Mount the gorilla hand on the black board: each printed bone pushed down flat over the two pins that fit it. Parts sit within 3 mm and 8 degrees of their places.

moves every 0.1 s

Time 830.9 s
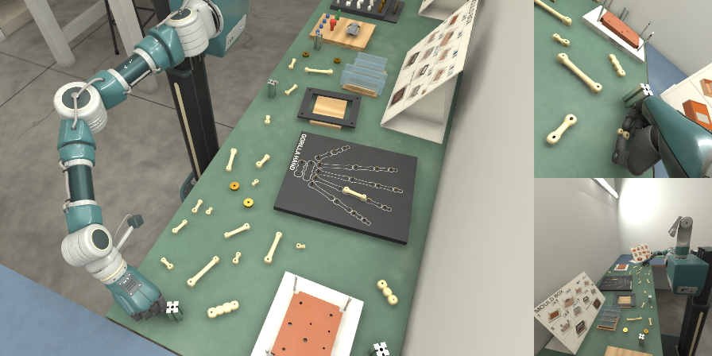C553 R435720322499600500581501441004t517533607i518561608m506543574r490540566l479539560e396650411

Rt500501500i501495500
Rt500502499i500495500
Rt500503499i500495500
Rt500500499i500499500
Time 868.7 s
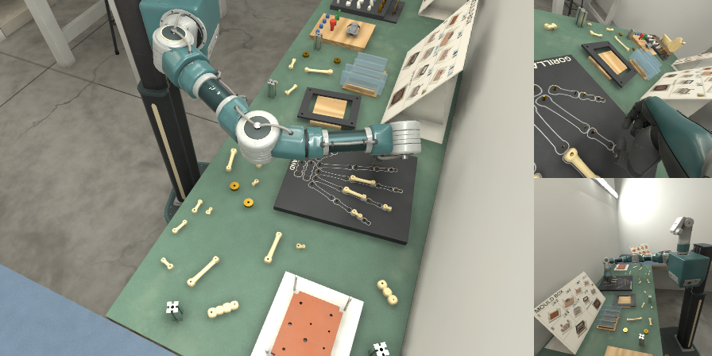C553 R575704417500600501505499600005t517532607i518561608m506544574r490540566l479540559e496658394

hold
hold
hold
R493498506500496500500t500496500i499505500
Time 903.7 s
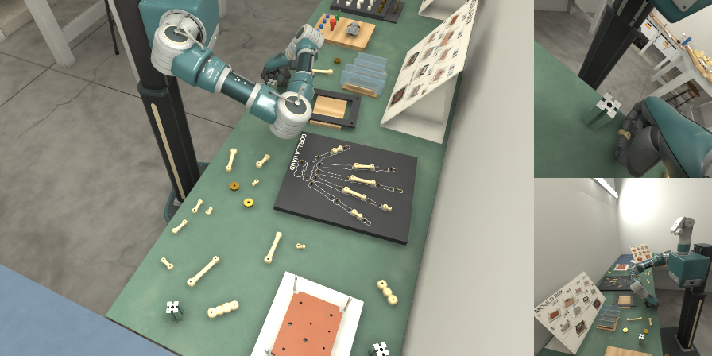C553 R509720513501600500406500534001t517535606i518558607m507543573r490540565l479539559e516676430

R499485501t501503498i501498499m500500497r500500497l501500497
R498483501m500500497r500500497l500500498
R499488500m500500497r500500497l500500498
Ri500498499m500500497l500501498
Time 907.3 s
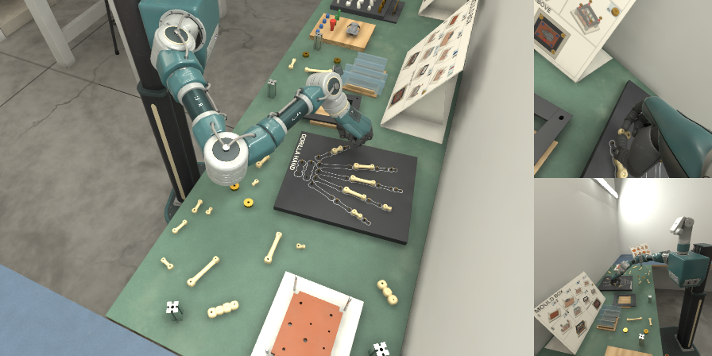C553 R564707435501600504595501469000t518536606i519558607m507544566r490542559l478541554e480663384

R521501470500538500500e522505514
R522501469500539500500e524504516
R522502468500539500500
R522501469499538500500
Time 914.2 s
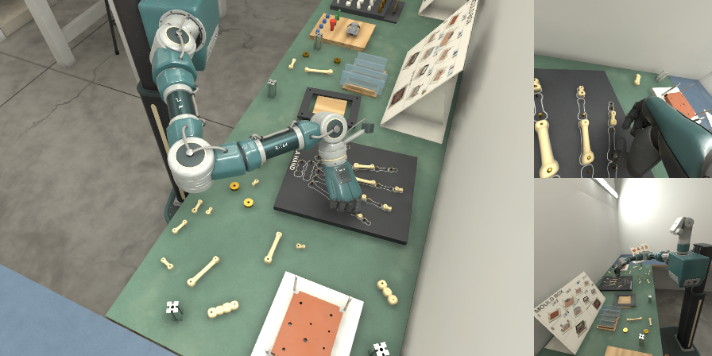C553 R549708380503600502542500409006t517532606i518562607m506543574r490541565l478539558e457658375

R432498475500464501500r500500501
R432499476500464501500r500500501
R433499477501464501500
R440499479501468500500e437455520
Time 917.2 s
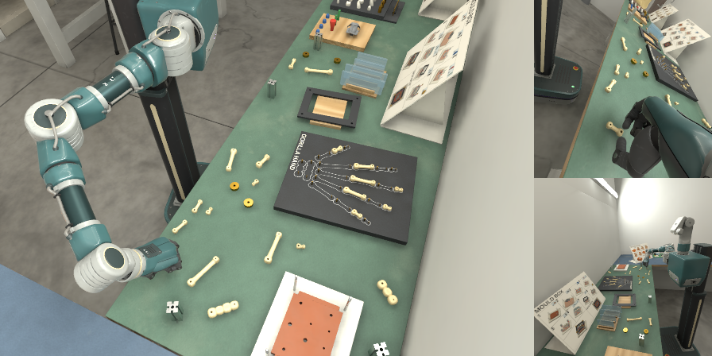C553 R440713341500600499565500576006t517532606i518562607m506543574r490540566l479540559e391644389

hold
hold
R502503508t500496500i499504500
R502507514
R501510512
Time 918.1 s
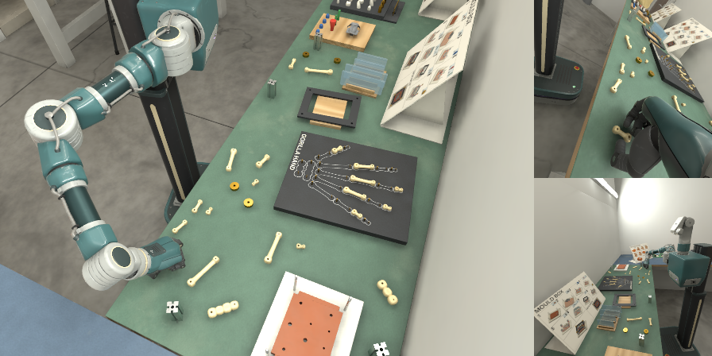C553 R440719344500600500564500577012t518528606i517566608m506543574r490540566l479540559e390645390

R501503501
hold
hold
hold
Rt500505500i501495500
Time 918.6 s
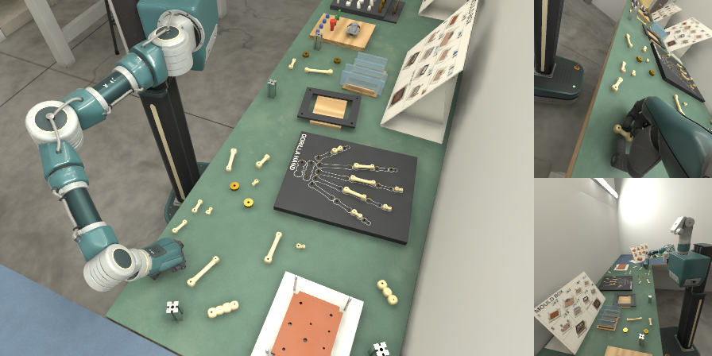C553 R440720344500600499564500577011t518528606i517566608m506543574r490540566l479540559e390645390

hold
Ri501495500
Rt500502500i500495500
Ri500495500
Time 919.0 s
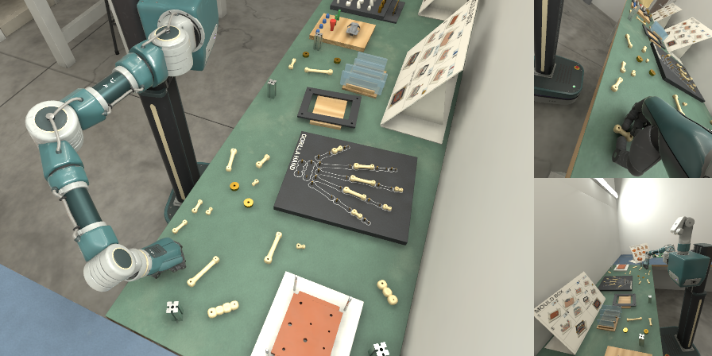C553 R440720344500600499564500577003t518533607i518559608m506543574r490540566l479540559e390645390

Rt500502500i500495500
Rt500503500i501495500
Rt500503500i501495500
Rt500499499i500499499
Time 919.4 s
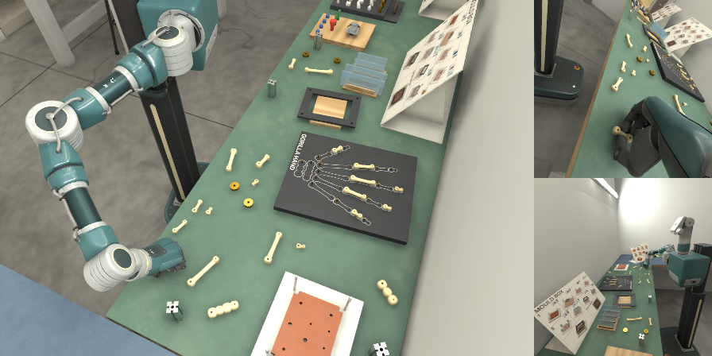C553 R440720344500600499564500577000t517535607i519554609m506543574r490540566l479540559e390645390

Rt500502498i500498498m500500499r500500499l500500499
Rt501505497i501496497m500500497r500500497l500500497
Rt501506497
Rt501506498i501494498m500500497r500500497l501500497
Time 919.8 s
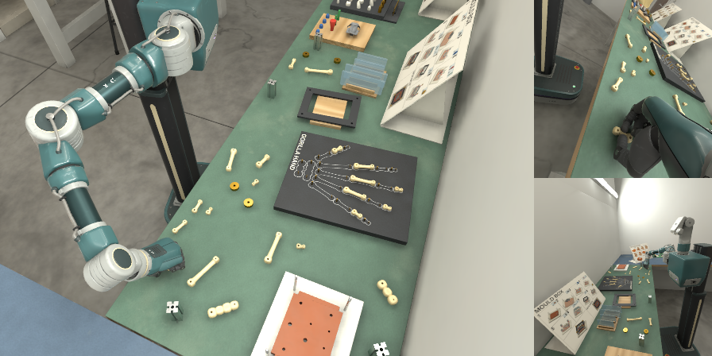C553 R440720344500600499564500577000t518536605i519554607m507543571r490540563l479540557e390645390

Rm500500497r500500497
Ri501494497m500500497l501501498
Rm500500497r500500497l500500498
R500499501m500500497l500500498
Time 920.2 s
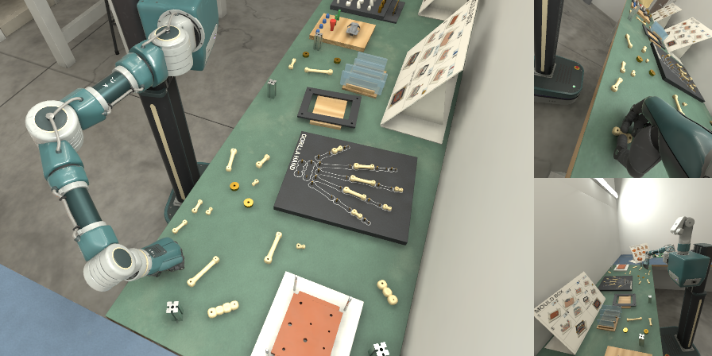C553 R440720344500600499564500577000t518536606i520553608m507543567r490540560l479540554e390645390

R500497501m500500497r500501497l500500498
R500493501
R501489502m500501498r500501498l500501498
R501485503
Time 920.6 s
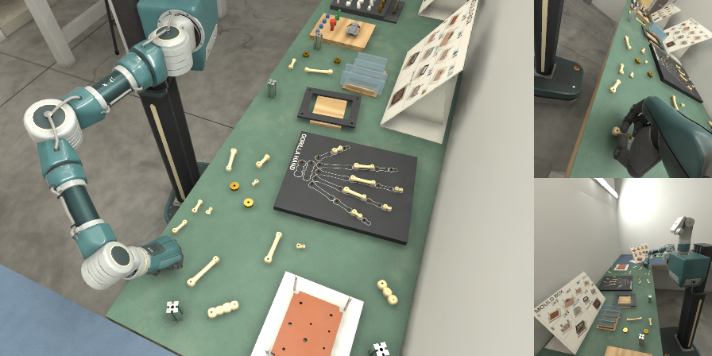C553 R440717344500600499564500577000t518536606i520553608m507544564r490541557l478541552e390644390

R500483503
R500485502m500501499r500501499l500501500
hold
R501497501
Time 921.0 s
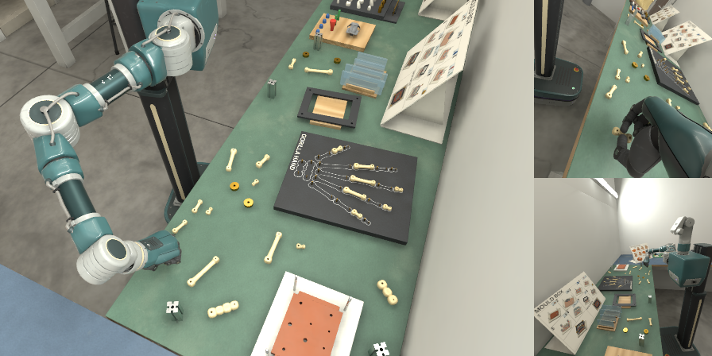C553 R440712345500600499564500577000t518536606i520553608m507545563r490542556l478542551e388643391

hold
hold
R507498505500504500500
R516497509500509500500
R530495516500516500500
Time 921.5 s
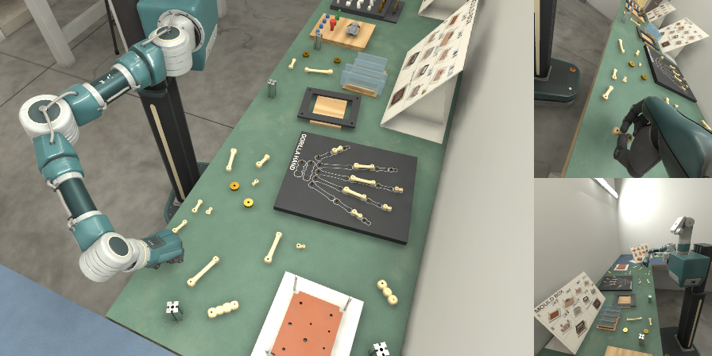C553 R443711346500600500568500573000t518536606i520553608m507545563r490542556l478542551e387643392

R543493522500522500500
R554492528500528500500
R559491531499531500500
R561491532499532500500
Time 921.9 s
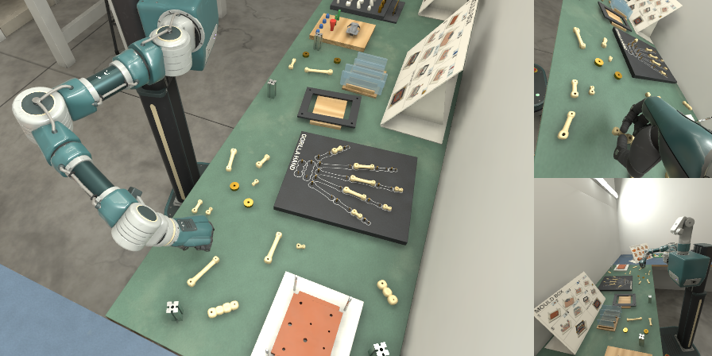C553 R462709356499600499590501544000t518536606i520553608m507545563r490542556l478542551e385639395

R560492531500531499500
R556494529500528499500
R552495526499526499500
R548495523499524499500
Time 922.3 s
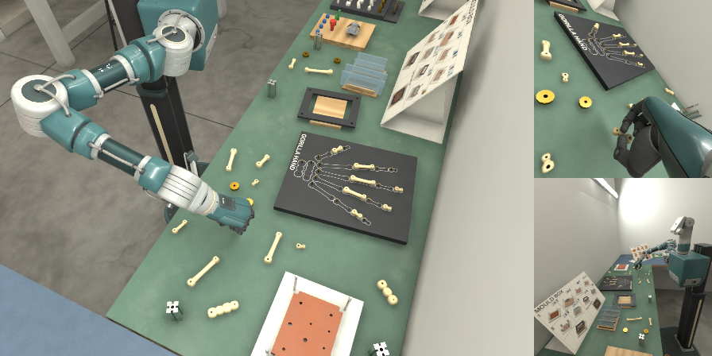C553 R485706367498600499600502506000t518536606i520553608m507545563r490542556l478542551e390629392

R543496522500521499500
R539497520500518499500
R537498520500518500500e526507483
R541498522500521500500e525532479
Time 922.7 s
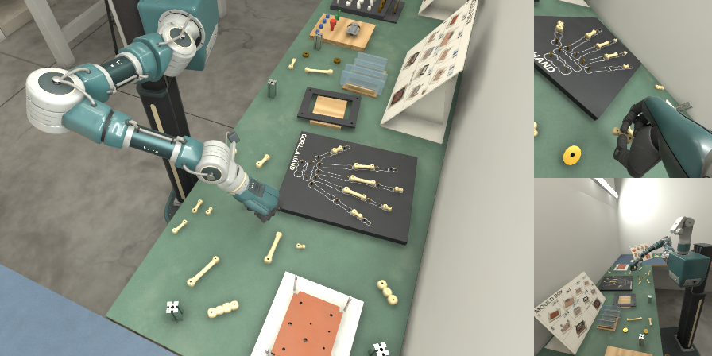C553 R501705375498600500598502479000t518536606i520553608m507545563r490542556l478542551e402623385

R547496524500525499500e536542476
R553496527499529499500
R558498530499531500500
R561501531499532500500
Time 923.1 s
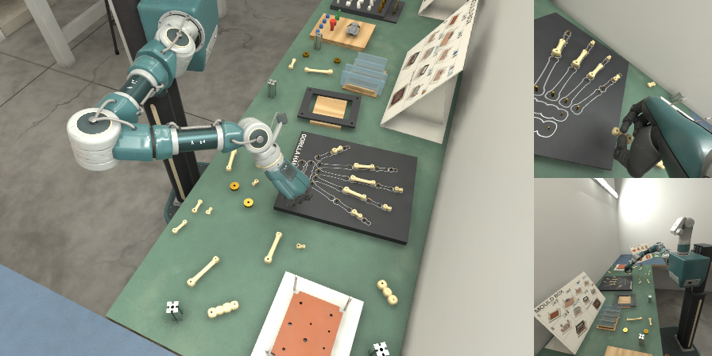C553 R521704385499600500583501445000t518536606i520553608m507545563r490542556l478542551e422641375

R563504530499533500500e598546493
R562505530499533500500
R562503532499532500500
R559504534500532501500
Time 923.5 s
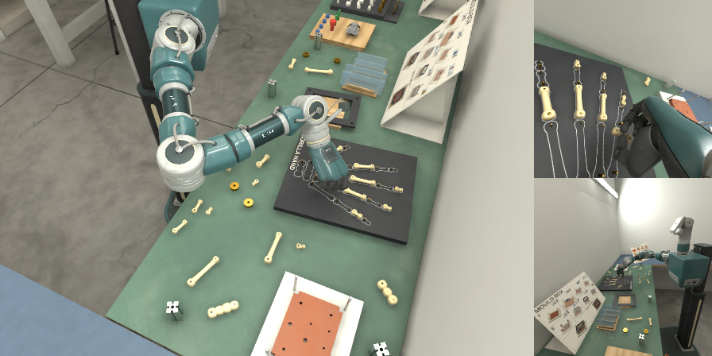C553 R547705396500600500551501414000t518536606i520553608m507545563r490542556l478542551e462658376

R558502535500532501500
R555502533499530501500e579514547
R551503528499527500500e567507549
R543505521499523500500e552503545
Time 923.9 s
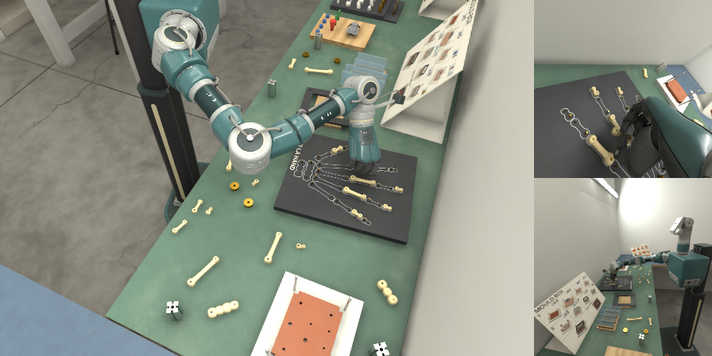C553 R570706409499600501512501401000t518536606i520553608m507545563r490542556l478542551e494664394

R533508515500518500500
R523507511500513500500t502506497r499501499
R515505508500508500500
R508502506499504499500
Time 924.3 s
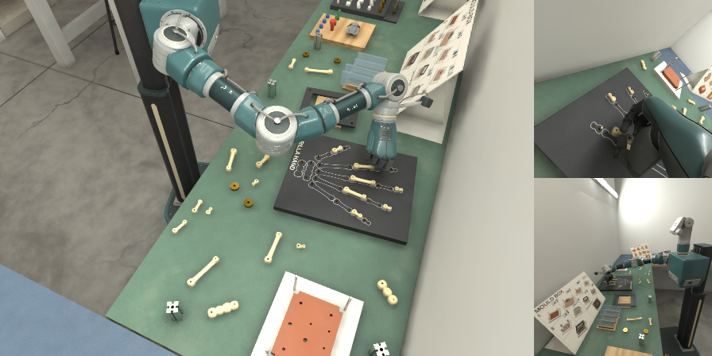C553 R581709414498600501491501400000t518536606i520553608m507545563r490543556l478542551e507665407

hold
hold
hold
hold
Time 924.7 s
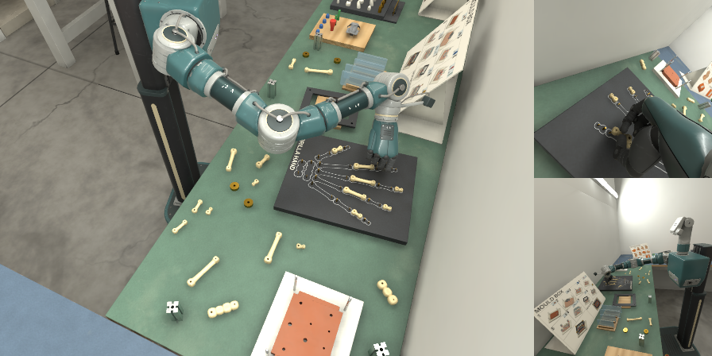C553 R582710414499600500490500400000t519536606i520553608m507545563r490543556l478542551e507665408

hold
hold
hold
R498499501
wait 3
R500500501500499497500
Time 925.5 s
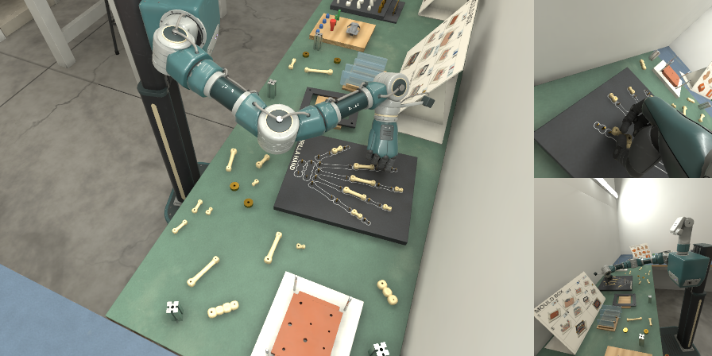C553 R582710414499600500490500400000t519536606i520553608m507545563r490543556l478542551e507665408

R500500500500498494500
R499501499499498492500
R499501499499498492500
hold
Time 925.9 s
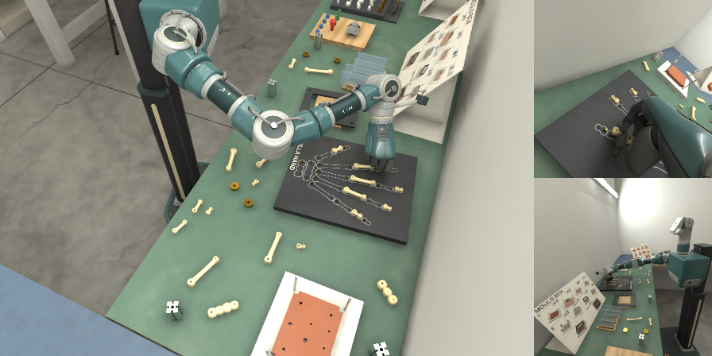C553 R582710414509600500493500400000t519536606i520553608m507545563r490543556l478542551e504667405

hold
hold
R500501502
R500502502500499500500
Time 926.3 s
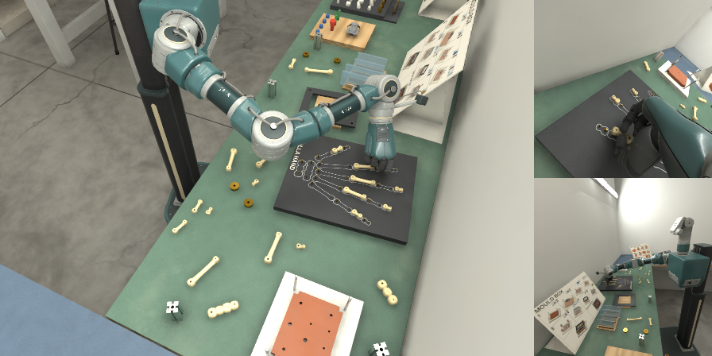C553 R583711414510600500493501400000t519536606i520553608m507545563r490543556l478542551e504667404

R499503501
hold
R498502500
R498503501
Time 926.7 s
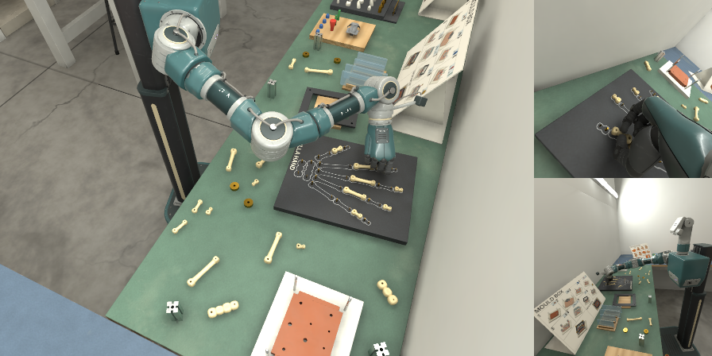C553 R582712414510600500494501400000t519536606i520553608m507545563r490543556l478542551e503668404

hold
R500501501
hold
hold
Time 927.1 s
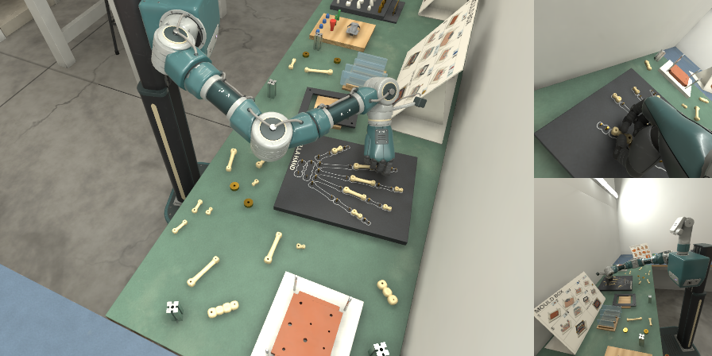C553 R582712414510600500494501400000t519536606i520553608m507545563r490543556l478542551e503668404

hold
R499501501
R499503501
R499504501
R499503501t500503499i500496497
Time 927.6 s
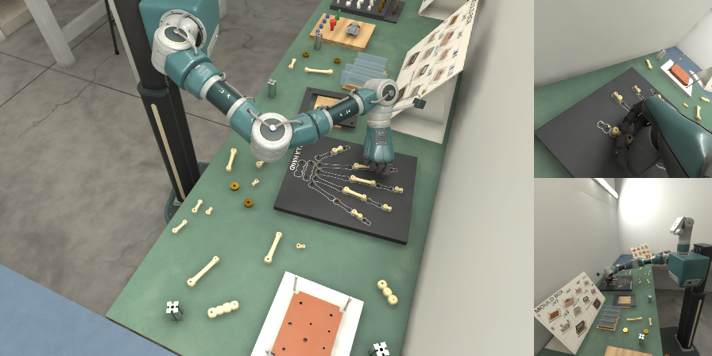C553 R582714414510600500494501400000t519536606i520553608m507545563r490543556l478542551e503669404

Ri500497498
Rt500502499m500499501r500500501l501499501
Ri500498499m500499502r500499502l501499502
Rm500499503r500499502
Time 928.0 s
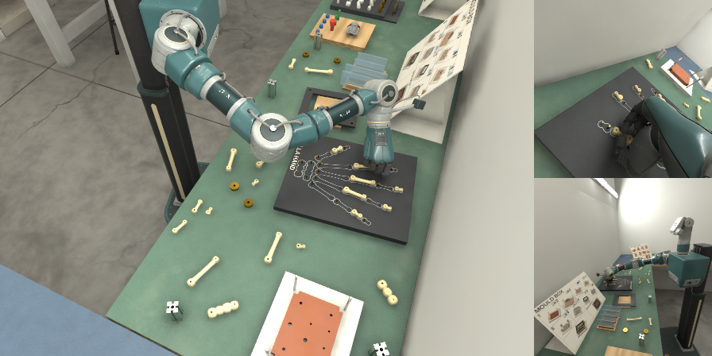C553 R582714414510600500494501400000t519535606i519553608m507544565r490542557l479541552e503669404

hold
Rt500501499i500499499m500501500
Rt500499500i500499500m500500498r500500499l500500499
Ri500501500
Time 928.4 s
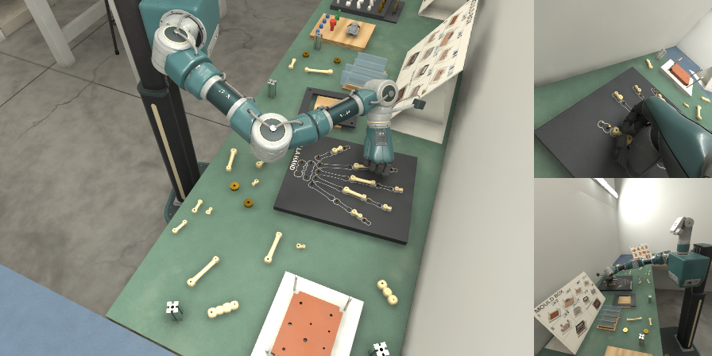C553 R582714414510600500494501400000t518535606i519554608m507544564r490542558l478541552e503669404

Rt500498500i500502500m500500499
Rt500497501i499503500
Rt500497500i499505500m500500502r500500502l500500502
Rt499500500i499505500m500499506r500498503l501498503
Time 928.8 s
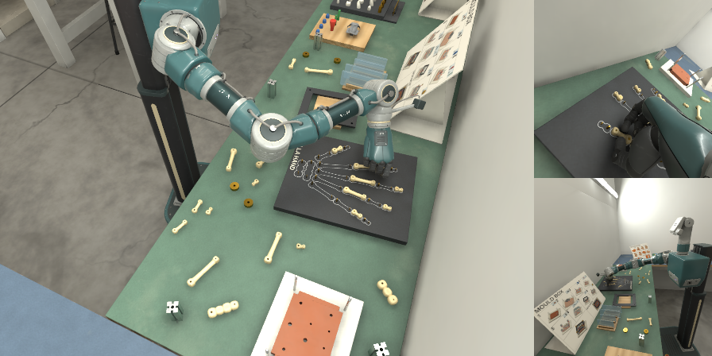C553 R582714414510600500494501400004t518532607i518558608m507544565r490541558l478541553e503669404

Rt499502500m500500506r500499506l501499505
Rm500500506
Rm500500505r500500504l500500503
R499496501
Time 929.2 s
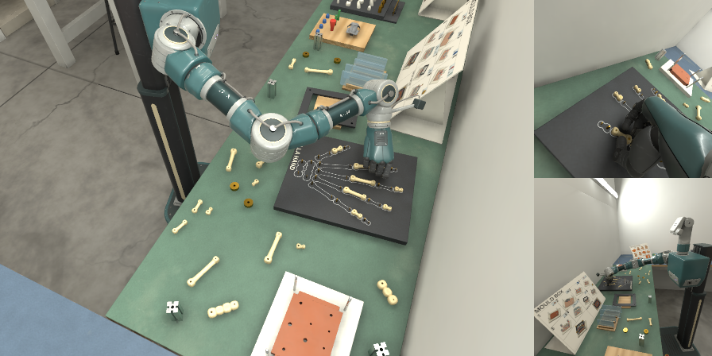C553 R582714414510600500494501400003t518534607i518561608m507543573r490540564l479539558e503669404

R499491502r500500502l500500502
R494486511500497501500
R486484526500493501500
R479487541500488501500e498495496
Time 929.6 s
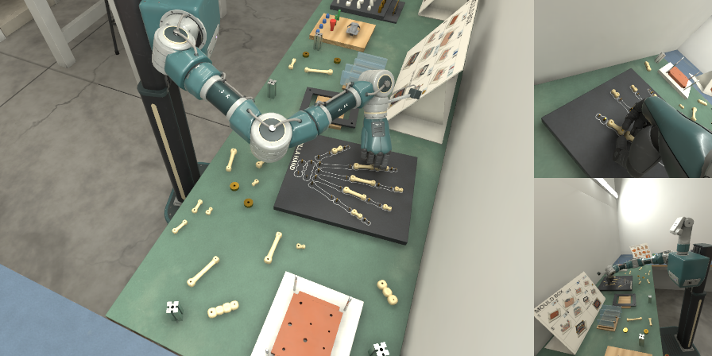C553 R579709420509600501501501400003t518534607i518561608m507543574r490540566l478540559e503668404

R474493551500485501500e500486495
R472498556500483502500e505475497
R472500559500482502500e510470502
R472499560500481502500e514466508
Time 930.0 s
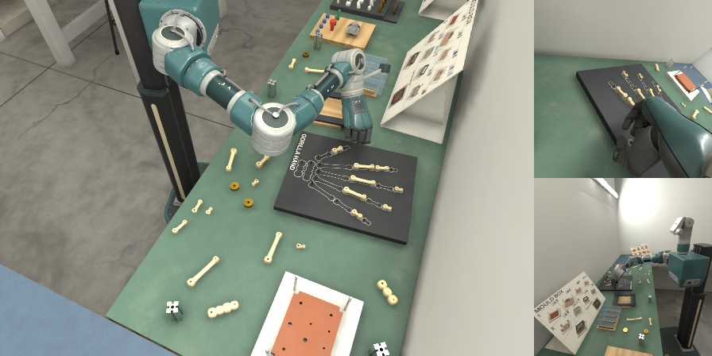C553 R570708439508600502521500402003t518534607i518561608m507543574r490540566l478540560e504660403

R471497560500481502500e517461514
R470496560500482502500e519457519
R469497560500482501500
R469499561500482502500
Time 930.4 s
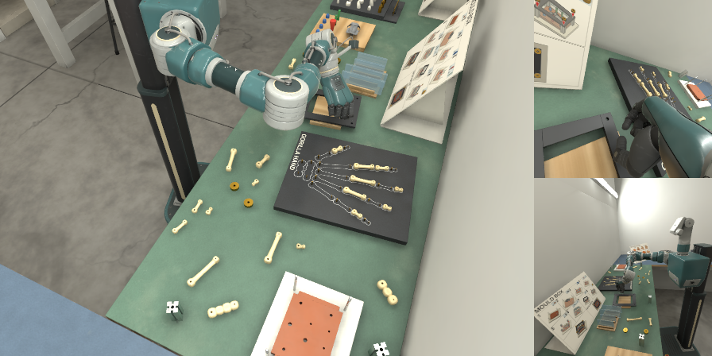C553 R556707466505600503548500412003t518534607i518561608m507543574r490540566l478540560e512646410

R469501561500482502500
R470501561500482502500
R470501561499481501500
R470502562499481501500
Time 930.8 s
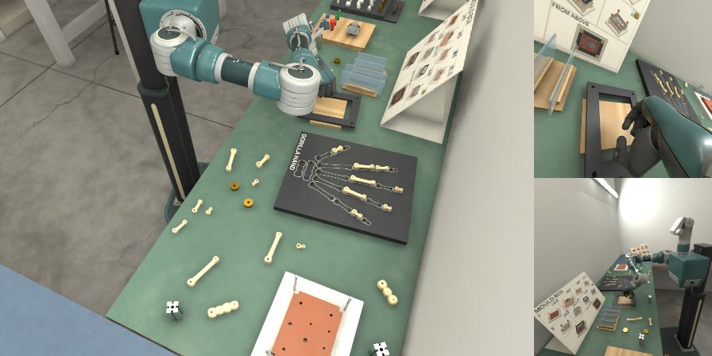C553 R544708490503600503569500428003t518534607i518561608m507543574r490540566l478540560e519648424

R470504562499482501500
R470506561500482501500
R471506561500482501500
R472506559499482501500e509473558
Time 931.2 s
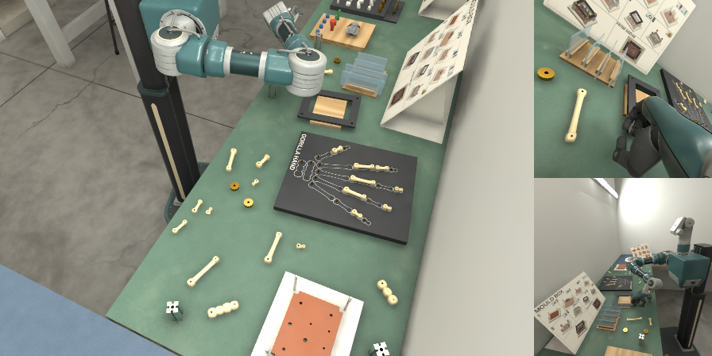C553 R533710515500600502585501447003t518534607i518561608m507543574r490540566l478540560e525652444

R472505558499483501500e505487555
R475504551499486500500e500516544
R478507543500488501500e496542532
R485503531500491500500
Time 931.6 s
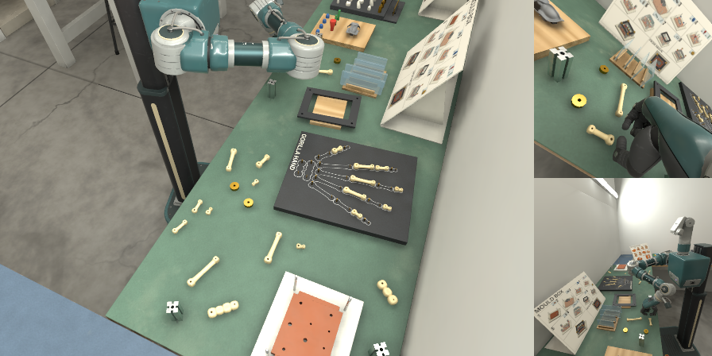C553 R524712534500600501594501465003t518534607i518561608m507543574r490540566l478540560e526654464

R490502521500494500500
R494500512499497500500
R497500505
hold
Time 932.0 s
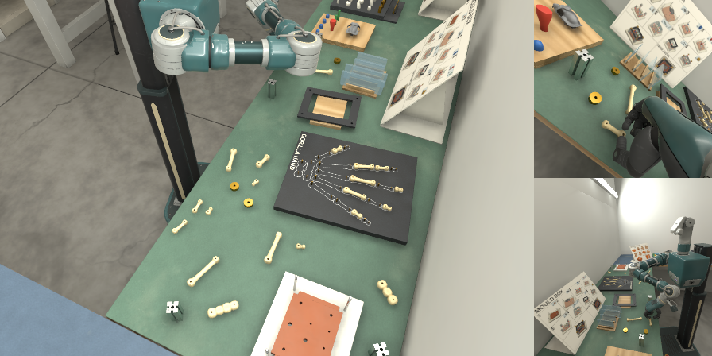C553 R522712539499600499595500468003t518534607i518561608m507543574r490540566l478540560e525656470

hold
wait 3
R500500499
hold
hold
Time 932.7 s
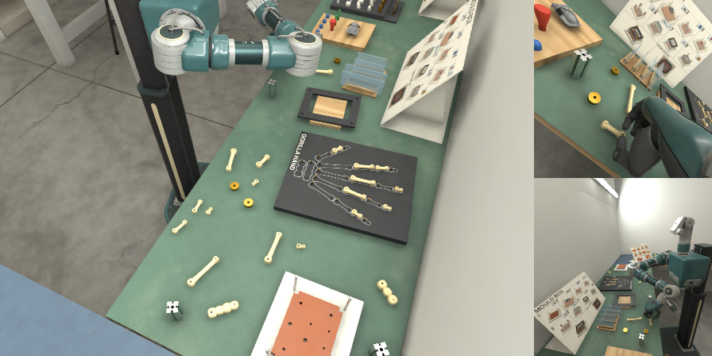C553 R522712538499600500595501468003t518534607i518561608m507543574r490540566l478540560e525656469

hold
R504504504t500497500i500503500e499509499
R509509507t500496500i500504500e497518500
R507512506e496521501
R501512503e497518498
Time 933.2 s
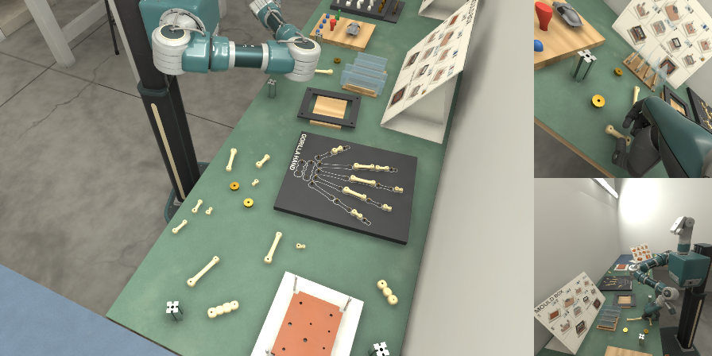C553 R524715540499600499595501468008t518530607i518564608m507543574r490540566l478540560e524662470

R498511501e497516498
R498509501e497514498
R499507500e497513498
R499504500e497512497
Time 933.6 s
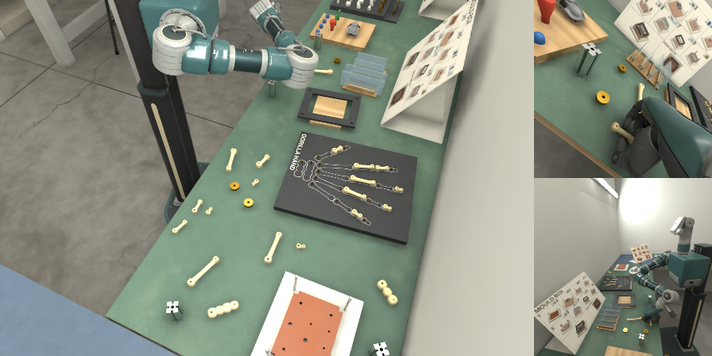C553 R524719541499600500595501468009t517530607i518565608m507543574r490540566l478540560e523668469

R499502500
hold
hold
hold
R499499499t500505500i500495500
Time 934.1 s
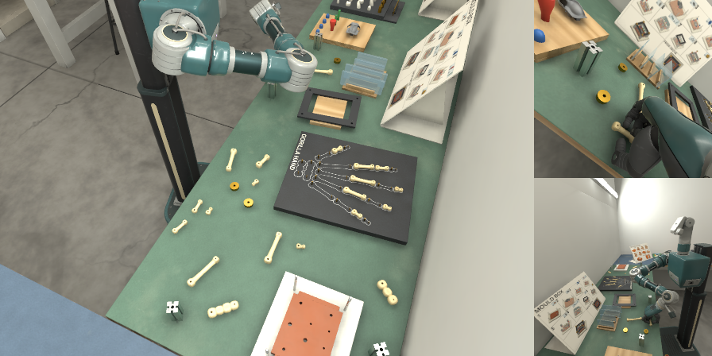C553 R524720541499600500595501468009t517530607i518565608m507543574r490540566l478540560e522670469

R500499498
Ri500495500
Ri501495500
Ri501495500
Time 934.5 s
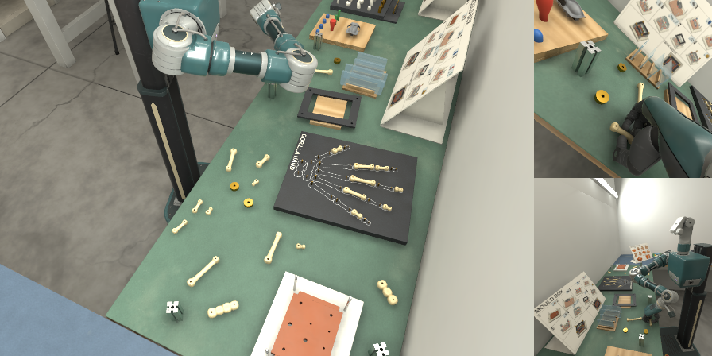C553 R524720540499600500595501468002t518535607i518559608m507543574r490540566l478540560e522669469

Rt500502500i501495500
Rt500498499i500499499
Rt500501498i500498498m500500499r500500499l501500499
Rm500500497r500500497l501500497
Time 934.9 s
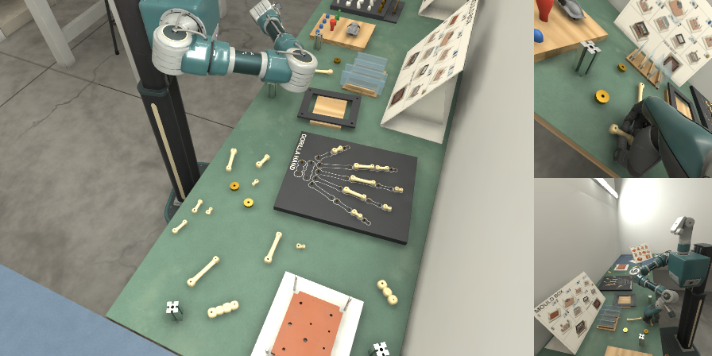C553 R524719540499600500595501468001t517534606i519556608m507543574r490540566l478540560e522669469

Rt500503499i500498499
R499498500i501497499m500500497r500500497l500500498
R499495500t501503499m500500497r500500497l500500498
R499492500m500500497l500500498
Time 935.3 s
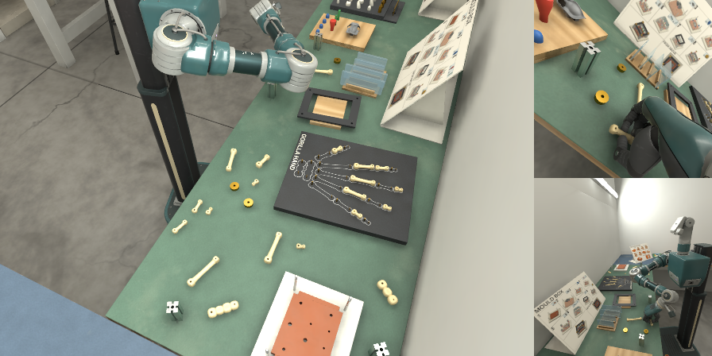C553 R524719540499600500595501468000t517535606i519555608m507544570r490540562l479540556e522669469

R499489500i500497499m500500497r500501498l500501498
R499486500
R500483500r500501499
R500488500
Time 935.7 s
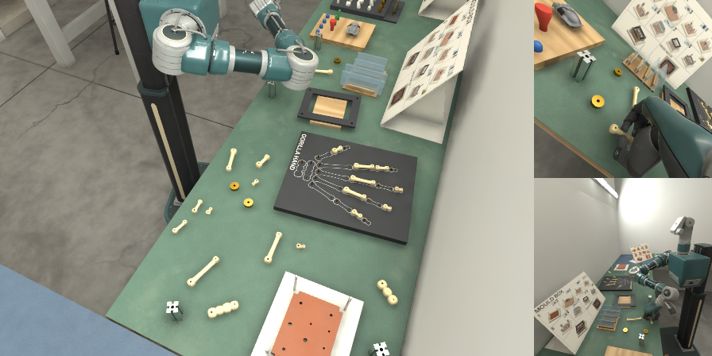C553 R524713540499600500595500468000t518535606i519555608m507544567r490541560l478541554e523667469

hold
hold
R504498494500503500500e502495494
R510497485500507500500e504490488
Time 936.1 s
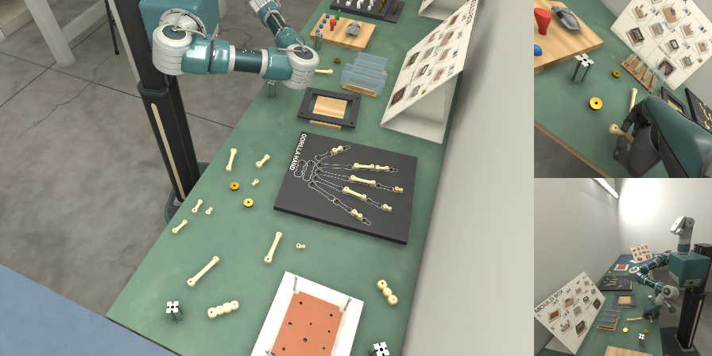C553 R525712539499600500594501467000t518535606i519555608m507544567r490541560l478541554e523666468

R520495470500513500500e506484476
R527495458500519500500e506481467
R533492448500523500500e505476459
R535491442499525500500e503468459
